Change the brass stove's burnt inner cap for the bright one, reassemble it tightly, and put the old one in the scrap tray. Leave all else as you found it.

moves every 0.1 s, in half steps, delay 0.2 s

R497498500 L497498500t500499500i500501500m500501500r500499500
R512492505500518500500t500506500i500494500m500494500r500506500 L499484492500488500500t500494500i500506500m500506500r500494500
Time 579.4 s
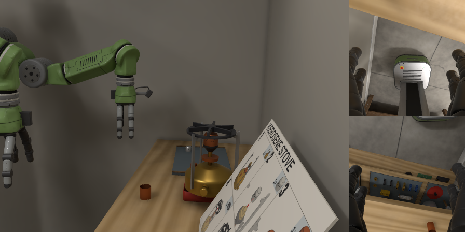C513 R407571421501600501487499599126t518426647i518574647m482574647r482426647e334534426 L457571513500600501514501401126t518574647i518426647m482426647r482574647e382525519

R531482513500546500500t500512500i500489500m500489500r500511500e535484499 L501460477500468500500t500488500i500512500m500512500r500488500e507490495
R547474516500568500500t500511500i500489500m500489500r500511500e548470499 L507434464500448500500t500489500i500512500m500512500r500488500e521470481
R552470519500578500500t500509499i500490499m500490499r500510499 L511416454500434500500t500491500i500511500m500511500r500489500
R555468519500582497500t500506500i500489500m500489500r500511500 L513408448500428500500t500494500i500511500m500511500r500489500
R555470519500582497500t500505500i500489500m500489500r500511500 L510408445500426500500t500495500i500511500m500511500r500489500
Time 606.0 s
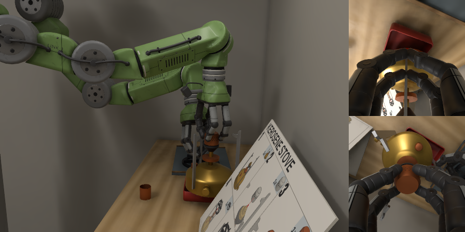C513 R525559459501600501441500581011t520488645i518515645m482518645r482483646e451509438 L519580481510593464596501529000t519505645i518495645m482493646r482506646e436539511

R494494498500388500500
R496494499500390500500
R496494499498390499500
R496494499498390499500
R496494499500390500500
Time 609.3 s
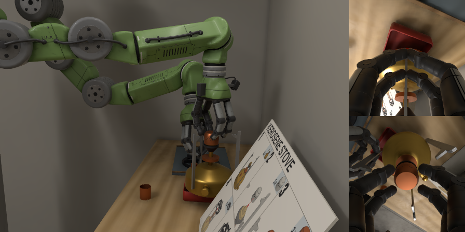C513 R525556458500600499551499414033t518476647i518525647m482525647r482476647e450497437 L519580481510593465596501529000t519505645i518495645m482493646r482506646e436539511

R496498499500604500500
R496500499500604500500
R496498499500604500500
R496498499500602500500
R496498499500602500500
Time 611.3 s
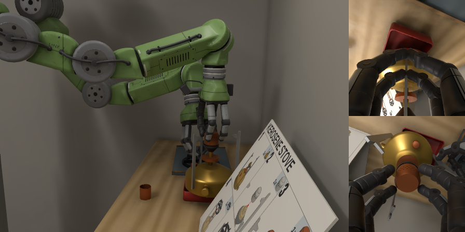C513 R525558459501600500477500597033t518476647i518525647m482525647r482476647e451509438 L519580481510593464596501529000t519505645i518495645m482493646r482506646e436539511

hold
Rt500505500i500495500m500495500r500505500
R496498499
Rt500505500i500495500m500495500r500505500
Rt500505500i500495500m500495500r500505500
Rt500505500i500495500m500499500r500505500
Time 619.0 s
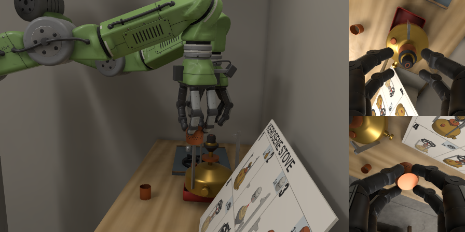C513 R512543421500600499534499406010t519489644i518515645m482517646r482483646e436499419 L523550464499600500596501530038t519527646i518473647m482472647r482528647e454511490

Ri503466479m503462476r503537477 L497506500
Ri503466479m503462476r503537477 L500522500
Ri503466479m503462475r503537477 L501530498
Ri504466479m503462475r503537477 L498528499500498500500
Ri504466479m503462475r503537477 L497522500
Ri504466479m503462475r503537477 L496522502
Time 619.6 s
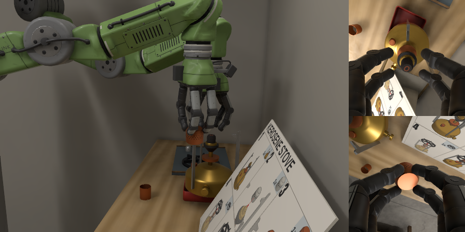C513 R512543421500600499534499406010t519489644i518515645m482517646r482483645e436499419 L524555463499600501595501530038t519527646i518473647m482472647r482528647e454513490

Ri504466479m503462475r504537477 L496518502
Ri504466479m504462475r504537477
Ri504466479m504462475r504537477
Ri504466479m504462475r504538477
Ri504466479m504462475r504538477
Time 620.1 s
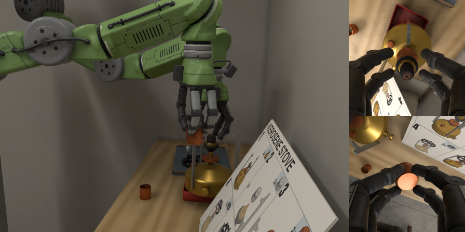C513 R512544421500600499534499406010t519489644i518515645m482517646r482483645e436499419 L524559463499600501595501530038t519527646i518473647m482472647r482528647e453515490

Rt497514494i504466479m504462475r504538477 Lt500495500i500505500m500505500r500495500
Ri504466479m504462475r504538477 L499500502t500490500i500511500m500511500r500489500
Ri504466479m504462475r504538477 L499502502t500488500i500512500m500512500r500488500
Ri504466479m504462475r504538477 Lt500489500i500512500m500512500r500488500
Rt497515493i504466479m504462475r504538477 Lt500497499i500505498m500505498r500495498
Ri504466479m504462475r504538477 Lt500496497i500509496m500511495r500489495
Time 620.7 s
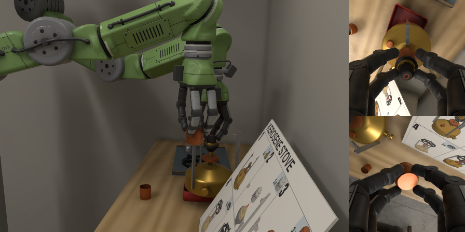C513 R512544421500600499534499406010t519489644i518515645m482517646r482483646e436498419 L524559463499600500595501531015t519515646i518484647m482482647r482518647e453515490

Ri504466479m504462475r504538477 Lt500492496i500513493m500518492r500482492
Ri504466479m504462474r504538477 Lt500491496i500513494m500519492r500481492
Ri504466479m504462474r504538477 L496494502r500481492
Ri504466479m504462474r504538477 L496488502t500497498i500505498
Ri504466479m504462474r504538477 L496476502
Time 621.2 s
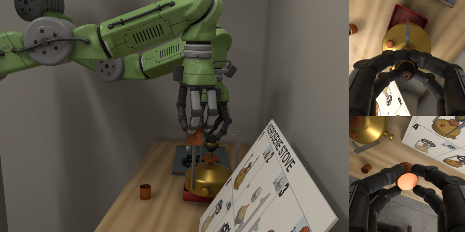C513 R512544421500600499534499406010t519489644i518515645m482517646r482483646e436499419 L524560463499600501595501530000t519508643i518496641m482483646r482517646e453515490

Ri504466479m504462474r504538477 L497464503
Ri504466479m504462474r504538477 L497458503
Ri504466479m504462474r504538477 L497458500
Ri504466479m504462474r504538477 L497466500
Ri504466479m504462474r504538477 L497480500
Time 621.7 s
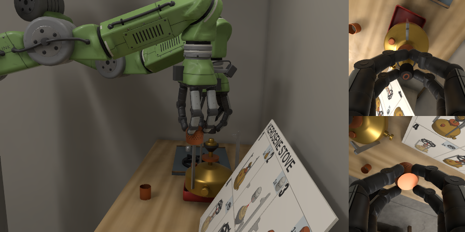C513 R512543421500600499534499406010t519489644i518515645m482517646r482483646e436498419 L524552463499600500595501531000t519508643i518496641m482483646r482517646e454513490

Ri504466479m504462474r504538477
Ri504466479m504462474r504538477
Ri504466479m504462474r504538477
Ri504466479m504462474r504538477
Ri504466479m504462474r504538477
Ri504466479m504461474r504538477
Ri504466479m504461474r504538477
Ri504466479m504461474r504538477
Ri504466479m504461474r504538477
Ri504466479m504461474r504538477
Ri504466479m504461473r504538476
Ri505466479m504461473r504538476
Ri505466479m504461473r504538476
Ri505466479m504461473r504538476
Ri505466479m504461473r504538476
Ri505466479m504461473r504538476
Ri505466479m504461473r505538476
Ri505466479m504461473r505538476
Ri505466479m504461473r505538477
Ri505466479m504461473r505538477
Ri505466479m504461473r505538477
Ri505466479m504461473r505538476
Ri505466479m505461473r505538476
Ri505466479m505461473r505538476
Ri505466479m505461472r505538476
Ri505466479m505461472r505538476
Ri505466479m505461472r505538476 L489496506
Ri505466479m505461472r505538476 L466494521
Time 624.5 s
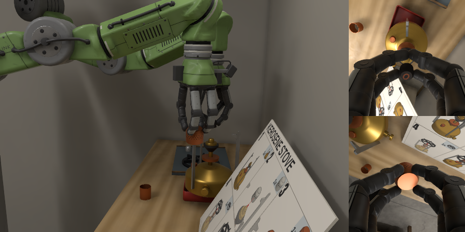C513 R512544421500600499534499406010t519489644i518514645m482517646r482483646e436499419 L524549463499600501595501530000t519508643i518496641m482483646r482517646e455510490

Ri505466479m505461472r505538476 L443494538
Ri505466479m505461472r505538476 L423506550
Ri505466479m505461472r505538476 L416524554500496500500
Ri505466479m505461472r505538476 L423550550500490503500
Ri505466479m505461472r505538476 L438572542500486503500
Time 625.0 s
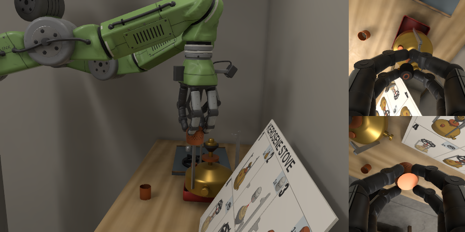C513 R512544421499600499534500406010t519489644i518514645m482517646r482483646e436498419 L515549469500600500595500531000t519508643i518496641m482483646r482517646e445515495

Ri505466479m505461472r505538476 L449590535500486503500
Ri505466479m505461472r505538476 L454594532502486501500
Ri505466479m505461472r505538476 L454594535502486501500
Ri505466479m505461472r505538476 L453592536502484501500
Ri505466479m505461472r505538476 L452592535500484500500
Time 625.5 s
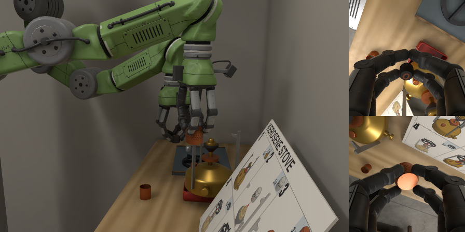C513 R512544421499600499534499406010t519489644i518514645m482517646r482483646e436498419 L499568480500600500591500541000t519508643i518496641m482483646r482517646e428533503

Ri505466479m505461472r505538476 L454586532500486500500
Ri505466479m505461472r505538476 L462572526500490500500
Ri505466479m505461472r505538476 L474554518500492500500
Ri505466479m505461472r505538476 L485538511
Ri505466479m505461472r505538476 L492528506
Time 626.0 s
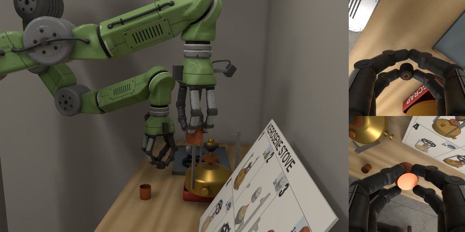C513 R512543421500600499534499406010t519489644i518514645m482517646r482483646e436498419 L487593489499600500585501553000t519508643i518496641m482483646r482517646e412547509

Ri505466479m505461472r505538476 L496524502
Ri505466479m505461472r505538476 L497522500
Ri505466479m505461472r505538476 L497514500
Ri505466479m505461472r505538476
Ri505466479m505461472r505538476
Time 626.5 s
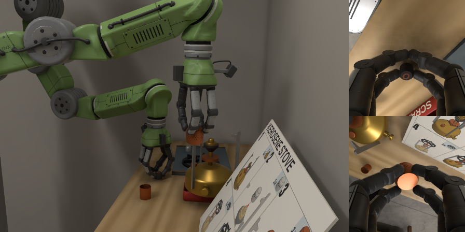C513 R512544421500600499534499406010t519489644i518514645m482517646r482483646e436498419 L485600490499600500584501554000t519508643i518496641m482483646r482517646e411549510

Ri505466479m505460472r505538476
Ri505466479m505460471r505538476
Ri505466479m505460471r505538476
Ri505466479m505460471r505538476 Le503464500
Ri505466479m505460471r505538476 L498498499
Ri505466479m505460471r505538476
Ri505466479m505460471r505538476
Ri505466479m505460471r505538476 Le503464500
Ri505466479m505460471r505538476
Ri505466479m505460471r505538476
Ri505466479m505460471r505538476
Ri505466479m505460471r505538476
Ri505466479m505460471r505538476 Lt500497499i500504498r500482493
Rt498515494i505466480m505460471r505538476 Lt500502500i500498500m500512495r500489495
Ri505466480m505460471r505538476 L499500502t500511503i500487504m500500499r500500499
Ri505466479m505460471r505538476 Lt500517503i500479505m500492500r500509500
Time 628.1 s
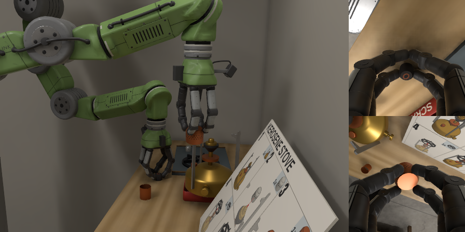C513 R512543421500600499534499406010t519489644i518514645m482517646r482483646e436498419 L485601490499600500584501554000t519509643i518496641m482483646r482517646e411549510

Rt497515493i505466479m505460471r505538476 L497500500t500515503i500481505m500490501r500510501
Ri505466479m505460471r505538476 Li500488502m500491501r500509501
Ri505466479m505460471r505538476 Lm500496501r500504501
Ri505466479m505460471r505538476 L497496500m500499500r500501500
Ri505466479m505460471r505538476 L498482499
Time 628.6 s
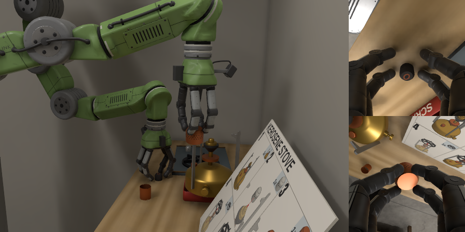C513 R512543421500600499534499406010t519489645i518514645m482517646r482483646e436498419 L485601490499600500584501554035t519526646i518475647m482473647r482527647e411549510

Ri505466479m505460471r505538476 L499468502
Ri505466479m505460471r505538476 L506460521
Ri505466479m505460471r505538476 L513462543
Ri505466479m505460471r505538476 L522472564
R499498502i505466479m505460471r505538476 L528484577
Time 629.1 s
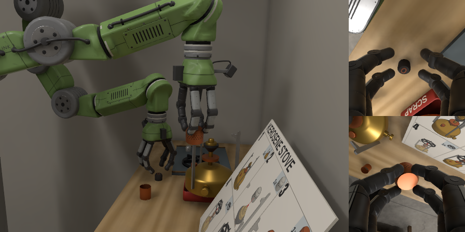C513 R512543421500600499534499406010t519489645i518514645m482517646r482483646e436498419 L486594493500600500584500554036t519526646i518474647m482473647r482527646e411548510

Ri505466479m505460471r505538476 L532492583
Ri505466479m505460471r505538476 L532492583
Ri505466479m505460471r505538476 L532492583
Ri505466479m505460471r505538476 L530494584
Ri505466479m505460471r505538476 L530494584
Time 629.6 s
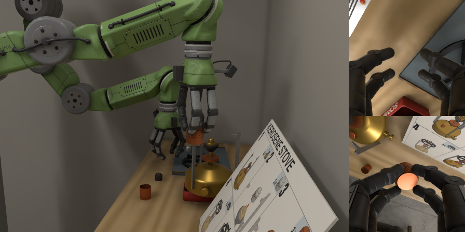C513 R512544421500600499534499406010t519489645i518514645m482517646r482483646e437498419 L495591516499600499584501554036t519526646i518474647m482473647r482527646e419545516

Ri506466479m505460471r505538476 L530494584
Ri506466479m505460471r505538476 L529492586
Ri506466479m505460471r505538476 L528492584
Ri506466479m505460471r505538476 L530490584
Ri506466479m505460471r505538476 L532490583
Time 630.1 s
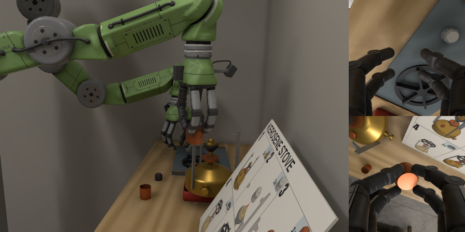C513 R512543421500600499534499406010t519489645i518514645m482517646r482483646e436498419 L504590539499600499584501554036t519526646i518474647m482473647r482527646e428540524

Ri506466479m505460471r505538476 L525492572
Ri506466479m505460471r505538476 L519496558
Ri506466479m505460471r505538476 L509496532
Ri506466479m505460471r505538476 L502496510
Ri506466479m505460471r505538476
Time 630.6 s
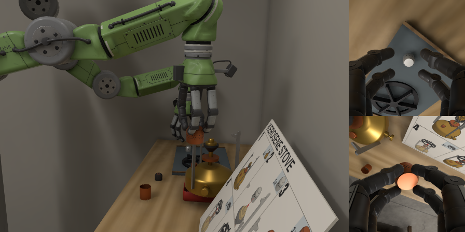C513 R512543421500600499534499406010t519489645i518514645m482517646r482483646e436498419 L510589556499600499584501554036t519526646i518474647m482473647r482527646e436535531

Ri506466479m505460471r505538476
Ri506466479m505460471r505538476
Ri506466479m504460471r506538476
Ri506466479m504460471r506538476 L497498497
Ri506466479m504460471r506538476
Ri506466479m504460471r506538476
Ri506466479m504460471r506538476
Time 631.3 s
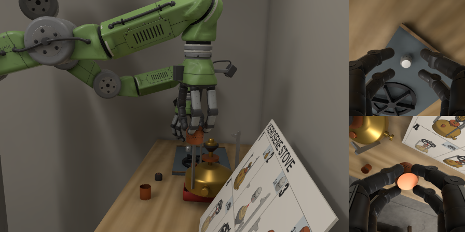C513 R512543421500600499534499406010t519489645i518514645m482517646r482483646e436498419 L510589556499600500584501554036t519526646i518474647m482473647r482527646e436535532

Ri506466479m504460471r506538476
Ri506466479m504460471r506538476
Ri506466479m504460471r506538476 L498506499
Ri506466479m504460471r506538476 L498522499
Ri506466479m504460471r506538476 L498530499
Ri506466479m504460471r506538476 L497528497
Ri506466479m504460471r506538476 L497524497
Ri506466480m504460472r506538476 L496522499
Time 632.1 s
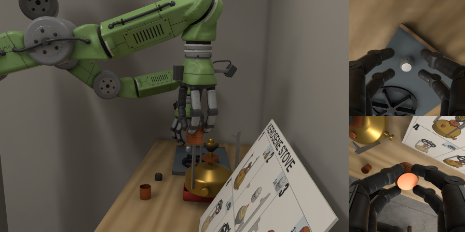C513 R512543421500600499534499406010t519489645i518514645m482517646r482483646e436498419 L511593556499600500584501554036t519526646i518474647m482473647r482527646e436535532

Ri506466480m504460472r506538476 L497516500
Ri506466479m504460471r506538476
Ri506466479m504460471r506538476 L498498499
Ri506466479m504460471r506538476
Ri506466479m504460471r506539476
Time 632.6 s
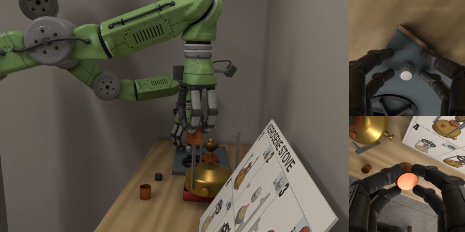C513 R512543421500600499534499406010t519489645i518514646m482517646r482483646e436498419 L510598556499600500584501554036t519526646i518474647m482473647r482527646e436536531

Ri506466479m504460471r506539476 Lt500495500i500506500m500506500r500495500
Ri506466479m504460471r506539475 L496500499t500489500i500511500m500511500r500489500
Ri506466479m504460471r506538475 Lt500488500i500512500m500512500r500488500
Ri506466479m504460471r506538475 Li500507500
Ri506466479m504460471r506538476 Lt500498499i500505498m500506498r500495498
Ri506466479m504460471r506539475 Lt500495497i500510495m500513494r500488495
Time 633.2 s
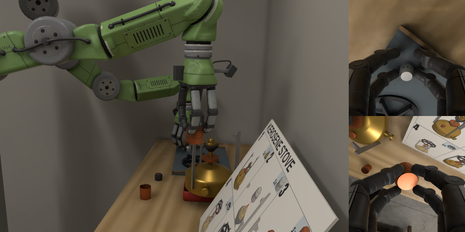C513 R512543421500600499534499406010t519489645i518514646m482517646r482483646e436498419 L510598556499600500584501554015t519515646i518484647m482482647r482518647e436536531

Ri506466479m504460471r506539475 Lt500491495i500516492m500519491r500481491
Ri506466479m504460471r506539475 L498498499m500519492
Ri506466479m504460471r506539475 L498492499i500508497
Ri506466479m504460471r506539475 L496482499i500505498
Ri506466479m504460471r506539475 L496470499
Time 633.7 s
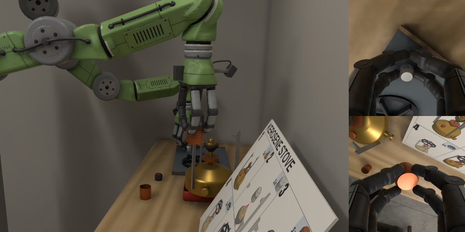C513 R512543421500600499534499406010t519489645i518514646m482517646r482483646e436498419 L510598556499600500584501554000t519508643i518496641m482483646r482517646e436536531

Ri506466479m504460471r506539475 L496460499
Ri506466479m504460471r506539475 L497464500
Ri506466479m504460471r506539475 L497480500
Ri507466479m504460471r506539475
Ri507466479m504460471r506539475
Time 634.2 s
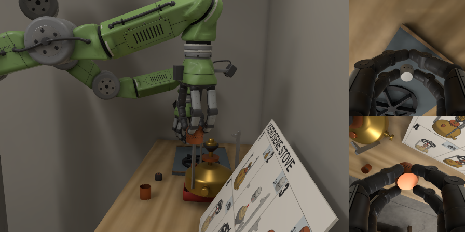C513 R512543421500600499534499406010t519489645i518514646m482517646r482483646e436498419 L510591556500600500584500554000t519508643i518496641m482483646r482517646e435536531

Ri507466479m504460471r506539475
Ri507466479m504460471r506539475
Ri507466479m504460471r506539475
Ri507466479m504460471r506539475
Ri507466479m504460471r506539475
Ri507466479m504460471r506539475
Ri507466479m504461471r506539475 L498496496
Ri507466479m504461471r506539475 L501484477500502500500
Ri507466479m504461471r506539475 L504468453500504500500
Ri507466479m504461471r506539475 L506452429500506500500
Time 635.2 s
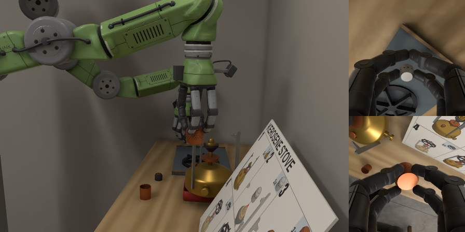C513 R512543421500600499534499406010t519489645i518514646m482517646r482483646e436498419 L510590556499600500584501554000t519508643i518496641m482483646r482517646e436535531

Ri507466479m504461471r506539475 L508442414500508500500
Ri507466479m504461471r506539475 L510434408500508500500
Ri507466479m504461471r506539475 L511432407499508502500
Ri507466479m504461471r506539475 L511432407499508502500
Ri507466479m504461471r507539475 L512434410499508502500
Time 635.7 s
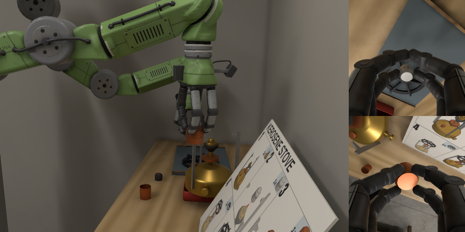C513 R512543421499600499534499406010t519489645i518514646m482517646r482483646e436498419 L513576535500600500587500548000t519508643i518496641m482483646r482517646e438532523

Ri507466479m504461471r507539475 L510434411499508502500
Ri507466479m504461472r507539476 L508434414500508500500
Ri507466479m504461472r507539476 L509442410500508500500
Ri507466479m504461471r507539475 L511452404499508502500
Ri507466479m504461471r507539475 L514456401499508502500
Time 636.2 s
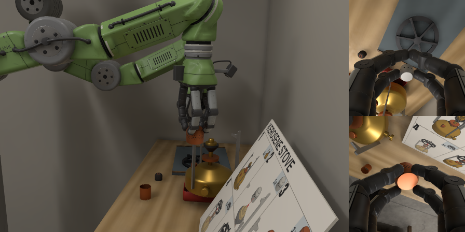C513 R512543421499600499534499406010t519489645i518514646m482517646r482483646e436498419 L516559512499600501591500542000t519508643i518496641m482483646r482517646e443522513

Ri507466479m504461471r507539475 L515456400500508500500
Ri507466479m504461472r507539476 L516462398498508499500
Ri507466479m504461472r507539476 L516470398498508499500
Ri507466479m504461472r507539476 L513482405498508499500
Ri507466479m504461471r507539475 L509494410498506499500
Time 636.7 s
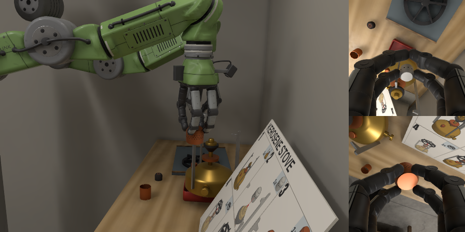C513 R512543421500600499534499406010t519489645i518514646m482517646r482483646e436498419 L521550487499600501593501536000t519508643i518496641m482483646r482517646e449514502

Ri507466479m504461471r507539475 L507502424498506499500
Ri507466479m504461472r507539476 L506506441
Ri507466479m504461472r507539476 L503504466498502499500
Ri507466479m504461472r507539476
Ri507466479m504461472r507539476
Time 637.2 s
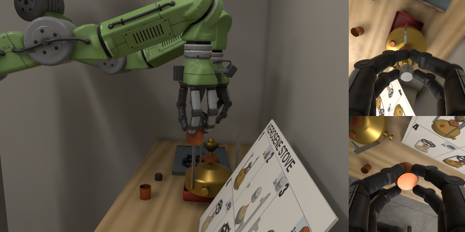C513 R512543421500600499534499406010t519489645i518514646m482517646r482483646e436498419 L524549464498600501595501530000t519508643i518496641m482483646r482517646e455509490

Ri507466479m504461472r507539476
Ri507466479m504461472r507539476
Ri507466479m504461472r507539476 L496498502
Ri507466479m504461472r507539476 L496498502
Ri507466479m504461472r507539476 L495498503
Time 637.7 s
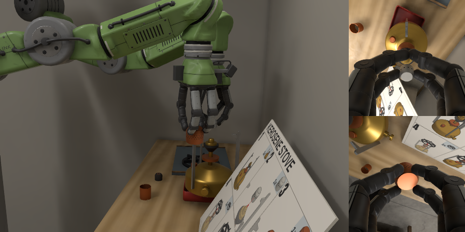C513 R512543421500600499534499406010t519489645i518514646m482517646r482483646e436498419 L525549463499600500595501530000t519508643i518496641m482483646r482517646e455509490

Ri507466479m504461472r507539476
Ri507466479m504461472r507539476 Le490466505
Ri507466479m504461472r507539475
Ri507466479m504461472r507539475
Ri507466479m504461472r507539475
Ri507466479m504461472r507539476
Ri507466479m504461472r507539476
Ri507466479m504461472r507539475
Ri507466479m504461472r507539475
Ri507466479m504461472r507539475
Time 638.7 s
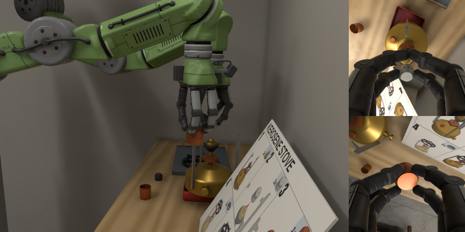C513 R512543421500600499534499406010t519489645i518514646m482517646r482483646e436498419 L524549464499600500595501530000t519508643i518496641m482483646r482517646e455510490

Ri507466479m504461472r507539475
Ri507466479m504461472r507539475
Ri508466479m504461472r507539475
Ri508466479m504461472r507539475 L496508502
Ri508466479m504461472r507539475 L496530502
Ri508466479m504461472r507539475 L495542503
Ri508466479m504461472r507539475 L496536502
Ri508466479m504461472r507539475 L496526502
Ri508466479m504461472r507539475 L496520502
Ri508466479m504461472r507539475 L495516503
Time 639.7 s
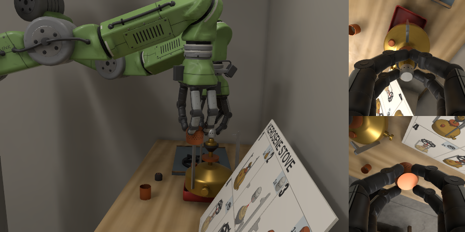C513 R512543421500600499534499406010t519489645i518514646m482517646r482483646e436498419 L524556464498600500595501530000t519508643i518496641m482483646r482517646e454514490

Ri508466479m504461472r507539475 L496508502
Ri508466479m504461472r507539475
Ri508466479m504461472r507539475 L497500503500498500500
Ri508466479m504461472r507539475
Ri508466479m504461472r507539475
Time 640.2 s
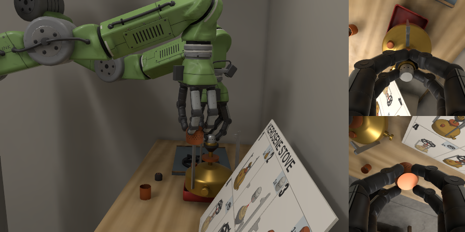C513 R512543421500600499534499406010t519489645i518514646m482517646r482483646e436498419 L524560464499600500595501530000t519508643i518496641m482483646r482517646e453515491

Ri508466479m504461472r507539475
Ri508466479m504461472r507539475
Ri508466479m504461472r507539475 L496500502t500501500i500499500m500513495r500487495
Ri508466479m504461472r507539475 Lt500510503i500488504m500501499r500499499
Ri508466479m504461472r507539475 Lt500516503i500479505m500492500r500508500
Ri508466479m504461472r507539475 Lt500515503i500480505m500490501r500509501
Ri508466479m504461472r507539475 L496500502i500487502m500490501r500509501
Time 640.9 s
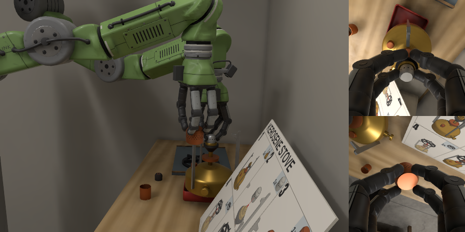C513 R512543421500600499534499406010t519489645i518514646m482517646r482483646e436498419 L524560464499600500595501531007t519514644i518491643m482482646r482518646e453515491

Ri508466479m504461472r508539475 Lm500495501r500504501
Ri508466479m504461472r508539475 L497496500m500499500
Ri508466479m504461472r508539475 L497484500
Ri508466479m504461472r508539475 L496470505
Ri508466479m504461472r508539475 L491464519494500498500
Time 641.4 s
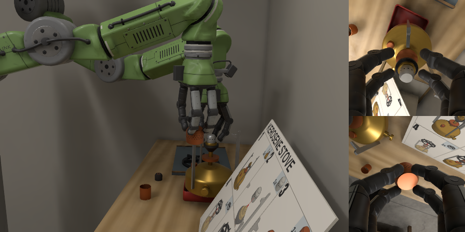C513 R512543421500600499534499406010t519489645i518514646m482517646r482483646e436498419 L524559464499600500595501531036t519526647i518474647m482473647r482527647e453515491

Ri508466479m504461472r508539475 L486470538488500495500
Ri508466479m504461472r508539475 L476490561481500494500
Ri508466479m504461472r508539475 L470514577474500493500
Ri508466479m504461472r508539475 L475548568470500492500
Ri508466479m504461472r508539475 L485574548468500491500
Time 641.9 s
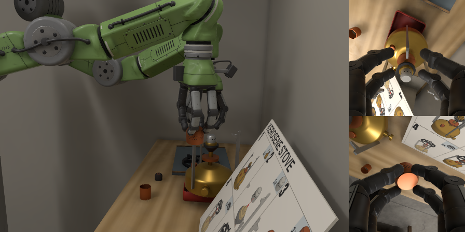C513 R512544421499600499534500406010t519489645i518514646m482517646r482483646e436498419 L521555472503599490595500531036t519526647i518474647m482473647r482527647e450519497

Ri508466479m504461472r508539475 L492582528472500492500
Ri508466479m504461472r508539475 L494574516477500493500
Ri508466479m504461472r508539475 L495558506485500495500
Ri508466479m504461472r508539475 L496540499493500496500
Rt497516492i508466479m504461472r508539475 L497530497
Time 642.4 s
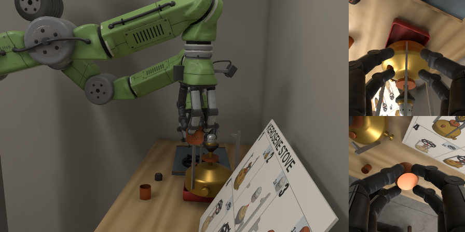C513 R512544421499600499534499406010t519489645i518514646m482517646r482483646e436498419 L518574482509593465595502530036t519526647i518474647m482473647r482527647e437537511

Ri508466479m504461472r508539475 L497526497
Ri508466479m504461472r508539475 L497518497
Ri508466479m503461472r508539475
Ri508466479m503461472r508539475
Ri508466479m503461472r508539475
